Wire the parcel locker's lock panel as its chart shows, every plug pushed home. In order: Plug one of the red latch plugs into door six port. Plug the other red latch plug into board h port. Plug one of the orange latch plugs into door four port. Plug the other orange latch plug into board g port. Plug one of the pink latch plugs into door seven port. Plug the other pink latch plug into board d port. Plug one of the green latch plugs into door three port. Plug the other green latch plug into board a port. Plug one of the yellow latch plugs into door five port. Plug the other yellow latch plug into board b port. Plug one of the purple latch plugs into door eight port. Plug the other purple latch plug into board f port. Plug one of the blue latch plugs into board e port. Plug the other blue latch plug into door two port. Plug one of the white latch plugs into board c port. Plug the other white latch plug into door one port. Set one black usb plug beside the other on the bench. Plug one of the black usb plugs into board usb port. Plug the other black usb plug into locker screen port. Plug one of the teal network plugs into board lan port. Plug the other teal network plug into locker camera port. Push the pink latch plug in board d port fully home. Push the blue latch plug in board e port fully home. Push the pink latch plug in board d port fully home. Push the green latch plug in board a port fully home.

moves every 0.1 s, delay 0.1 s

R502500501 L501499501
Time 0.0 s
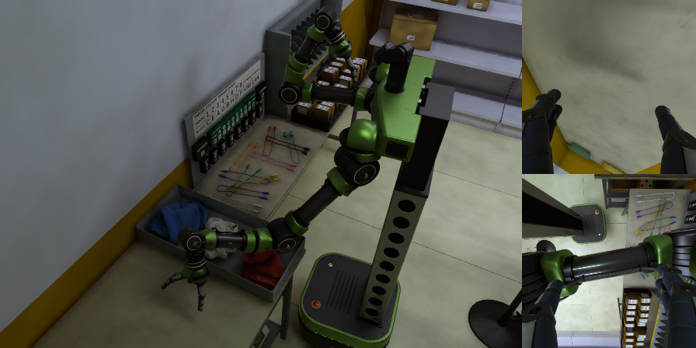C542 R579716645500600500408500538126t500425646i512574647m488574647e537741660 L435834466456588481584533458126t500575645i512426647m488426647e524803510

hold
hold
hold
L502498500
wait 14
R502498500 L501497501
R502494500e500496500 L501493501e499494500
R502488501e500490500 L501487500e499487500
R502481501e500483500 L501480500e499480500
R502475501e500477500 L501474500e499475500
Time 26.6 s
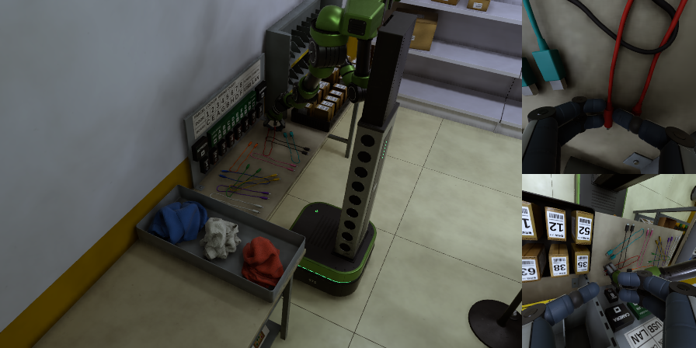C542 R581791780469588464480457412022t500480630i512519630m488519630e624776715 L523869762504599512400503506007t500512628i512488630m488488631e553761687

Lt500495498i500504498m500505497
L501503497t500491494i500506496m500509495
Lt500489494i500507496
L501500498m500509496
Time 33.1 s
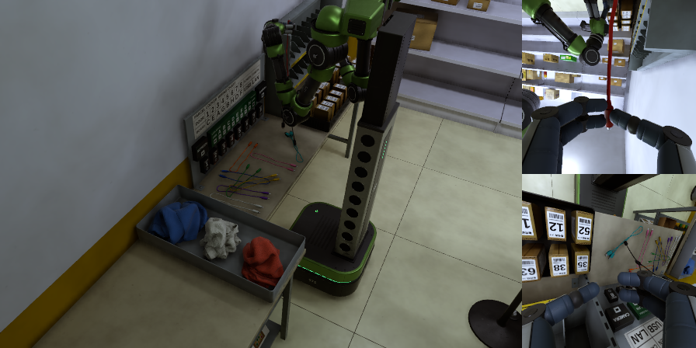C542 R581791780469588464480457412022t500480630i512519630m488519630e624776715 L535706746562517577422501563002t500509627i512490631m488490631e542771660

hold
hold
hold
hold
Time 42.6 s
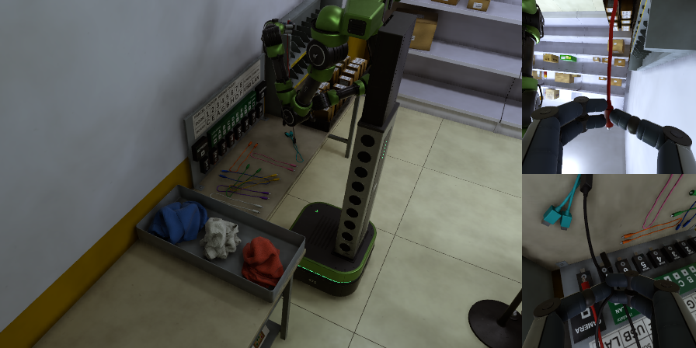C542 R540830738421560512465473410000t500495628i512505630m488504630e655769747 L535706746562517577422501563002t500509627i512490631m488490631e542771660

R503503500 L499498498
R505507501 L498495498501499501500
R509512502 L495492497502498501500
R512518504 L493489496503498502500
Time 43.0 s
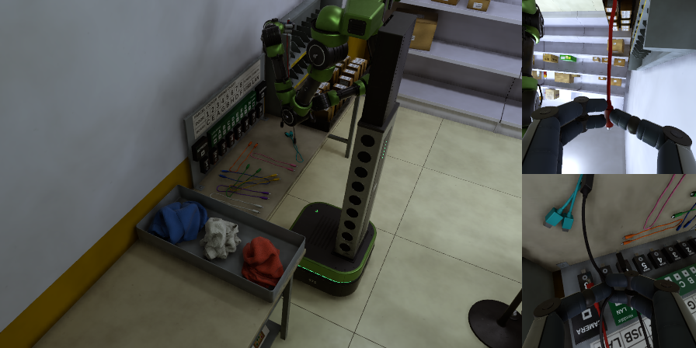C542 R542832739421560513465473410000t500495628i512505630m488504630e656769747 L534705746561517577422500562002t500509627i512490631m488490631e541771661

R515523505 L490486495503497503500
R517527506 L489484495503497503500
R519529507 L487482495504496504500
R521531508 L486482495504496504500
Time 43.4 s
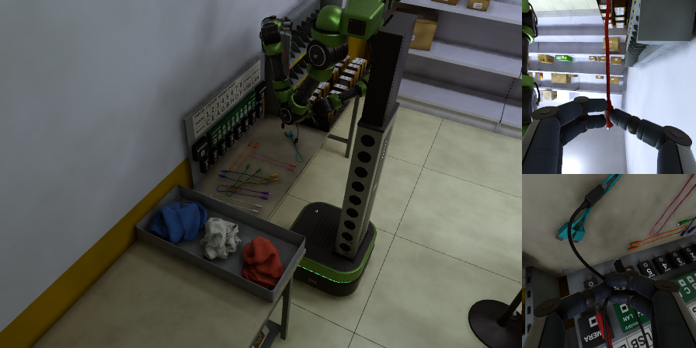C542 R547841741421560513465473410000t500495628i512505630m488504630e658768747 L530700745557516580419494559002t500509627i512490631m488490631e538770662

R521532508499499499500 L486481494504496504500
R521532508 L486481494504496504500
R520530507t500511493 L487482494503496503500
R518527506500500500500 L488484494503497503500
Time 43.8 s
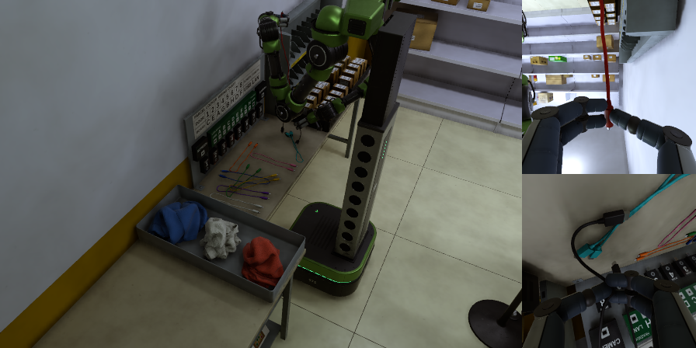C542 R553850744421561511465472410000t500495628i512505630m488504630e660767747 L525694743553515583417489555002t500509627i512490631m488490631e534767664

R514522505 L491487495503498502500
R511516503 L493490496502498502500
R507510502
hold
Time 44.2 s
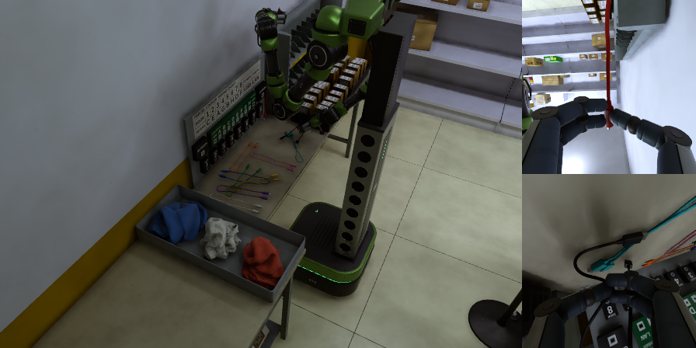C542 R557857745421561512465472410000t500496628i512505630m488504630e660767747 L522691742551515585416486553002t500509627i512490631m488490631e531766665

hold
hold
hold
hold
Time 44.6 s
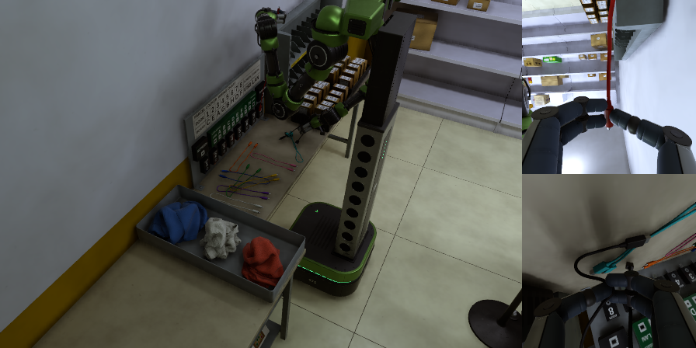C542 R557857745421561512465472410000t500496628i512505630m488504630e660767747 L522691742551515585416485553002t500509627i512490631m488490631e531766665

hold
hold
L502499498
hold
